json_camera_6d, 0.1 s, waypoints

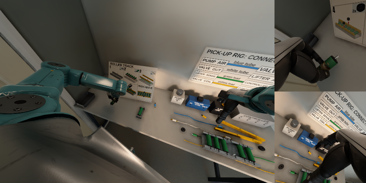R 336 72 370, 0 68 73, 57 -60 56, 96, tips 15 -12 123, 21 106 124, 4 106 125. L -172 65 687, 0 68 73, 85 38 -35, 9, tips 15 -30 124, 15 -63 125, 7 -45 63. Base. Head 35 47. Camera 667, 0 -68 -73
{"right": {"position": [0.336, 0.072, 0.370], "rotation": [-0.819, -0.421, 0.391, 0.574, -0.599, 0.558], "gripper": 0.096, "thumb": [0.015, -0.012, 0.123], "index": [0.021, 0.106, 0.124], "middle": [0.004, 0.106, 0.125]}, "left": {"position": [-0.172, 0.065, 0.687], "rotation": [0.521, -0.624, 0.582, 0.854, 0.382, -0.354], "gripper": 0.009, "thumb": [0.015, -0.030, 0.124], "index": [0.015, -0.063, 0.125], "middle": [0.007, -0.045, 0.063]}, "base": [0.000, 0.000, 0.000], "head": [0.613, 0.821]}

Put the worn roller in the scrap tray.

{"right": {"position": [0.336, 0.073, 0.370], "rotation": [-0.818, -0.420, 0.392, 0.575, -0.599, 0.558], "gripper": 0.096, "thumb": [0.015, -0.012, 0.123], "index": [0.021, 0.106, 0.124], "middle": [0.004, 0.106, 0.125]}, "left": {"position": [-0.258, 0.049, 0.707], "rotation": [0.500, -0.633, 0.591, 0.866, 0.368, -0.339], "gripper": 0.000, "thumb": [0.016, -0.039, 0.121], "index": [0.016, -0.054, 0.122], "middle": [0.007, -0.045, 0.063]}, "base": [0.000, 0.000, 0.001], "head": [0.609, 0.821]}
